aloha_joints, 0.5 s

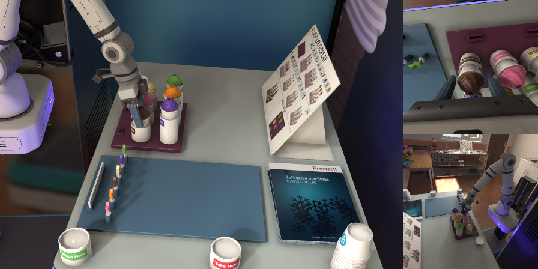R joints 15 15 133 7 18 -13, 473 -102 92, 26 -3 -97, 14 99 0, 65. Torso joints 501. Camera 495 -1275 853, 11 81 -57, 99 -10 6
[0.262, 0.254, 2.319, 0.120, 0.311, -0.233, 0.59, 0.501]

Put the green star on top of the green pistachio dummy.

[0.262, 0.224, 2.310, 0.107, 0.350, -0.219, 0.59, 0.501]
